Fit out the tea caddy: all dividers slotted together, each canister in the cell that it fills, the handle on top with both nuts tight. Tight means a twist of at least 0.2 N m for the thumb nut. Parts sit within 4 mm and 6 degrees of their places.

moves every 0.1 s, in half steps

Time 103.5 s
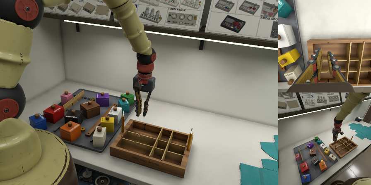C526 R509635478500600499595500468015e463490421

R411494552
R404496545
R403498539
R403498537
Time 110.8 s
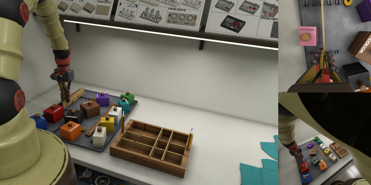C526 R407649525500600500595500468003e412505451

R505410495502502500500
R512402487500508500500
R526412485500520500500
R543434479498532500500
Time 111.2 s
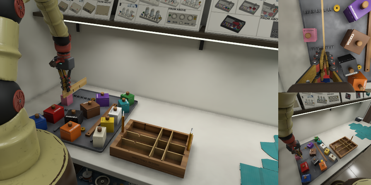C526 R411632522500600501591500459003e413494442

R553456476498540502500
R557460474498542500500
R556462472500542500500
R554460470500540498500
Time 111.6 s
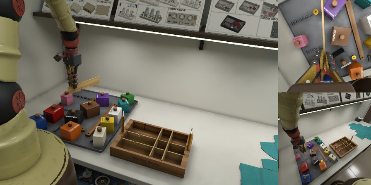C526 R422624518499600501576501435003e419488437

R554462470500540500500
R556464470500542500500
R558466472498542500500
R558466472498542498500
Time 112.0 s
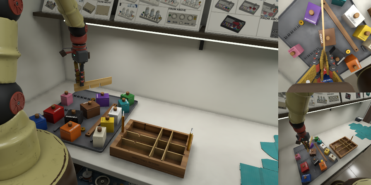C526 R433618512499600500554501416003e424483431

R556470472498540498500
R554476472500540498500
R552484472500540500500
R554488472500542500500
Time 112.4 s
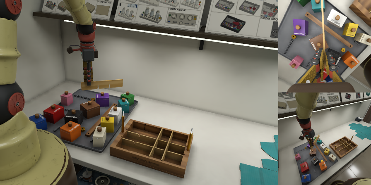C526 R444614507500600500529501404003e428480426

R554490472500542500500
R554492472500542500500
R552492470500540498500
R552492468500540498500
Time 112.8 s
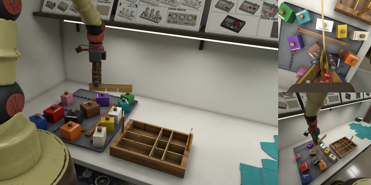C526 R455613502500600501500501400003e433478422

R552492466500540498500
R554492466500542500500
R554492468498542500500
R556490470498542500500
